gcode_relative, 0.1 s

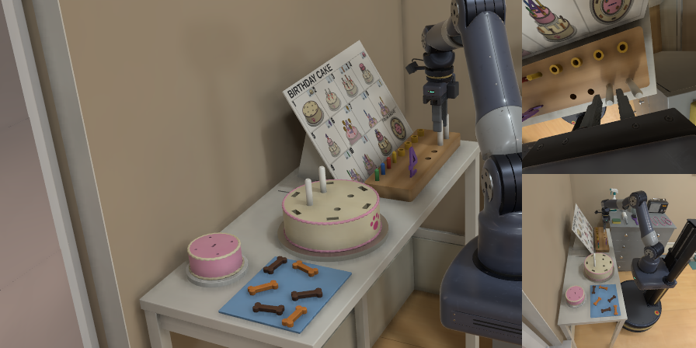R 374 -446 929, 0 0 -100, 0 -100 0, 28. Base. Camera -323 1450 1740, 50 -76 -41, -85 -51 -11

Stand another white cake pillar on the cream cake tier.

G4 P0
